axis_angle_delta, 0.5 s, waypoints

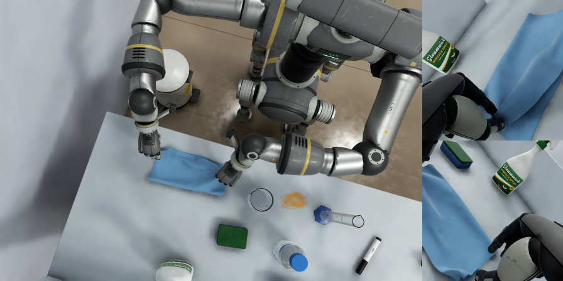R 617 -424 85, 5 1 -100, 94 33 5, 16, tips 13 19 104, 13 59 105, 5 37 62, -9 34 56, -18 32 50. L 627 -202 38, -1 0 -100, -90 44 1, 0, tips 13 -35 104, 14 -47 105, 6 -38 55, -8 -35 49, -18 -35 44. Camera 706 -226 1059, -17 -5 -99, -28 96 0

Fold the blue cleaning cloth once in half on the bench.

right position: 0.0 0.0 0.0; rotation: -0.08 0.25 0.97 0.1; gripper: 1.6; index: 0.0 0.0 0.0; middle: 0.0 0.0 0.0; ring: 0.0 0.0 0.0; little: 0.0 0.0 0.0
left position: -0.3 0.2 -1.4; rotation: 0.09 0.12 0.99 13.8; gripper: 0.1; thumb: 0.0 -0.5 -0.2; index: 0.0 0.4 -0.1; middle: 0.0 0.0 -0.1; ring: 0.0 0.0 0.0; little: 0.1 0.1 0.0
